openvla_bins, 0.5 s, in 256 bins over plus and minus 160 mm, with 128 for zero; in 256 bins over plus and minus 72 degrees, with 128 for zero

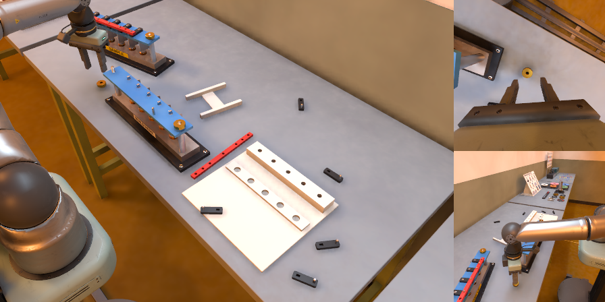R -409 -265 1244, 1 69 72, -95 -23 23, 46. Camera 782, -1 -70 -72

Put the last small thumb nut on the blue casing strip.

128 132 132 128 128 128 107
